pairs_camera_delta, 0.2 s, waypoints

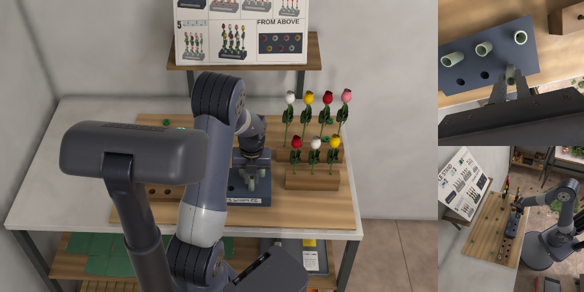R 98 102 1432, 5 70 72, 100 1 -8, 19. Base. Camera 2014, -5 -69 -72

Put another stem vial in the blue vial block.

position x=+0 y=+7 z=+7 rotation rx=+0.4 ry=-0.4 rz=-0.5 grip=-6
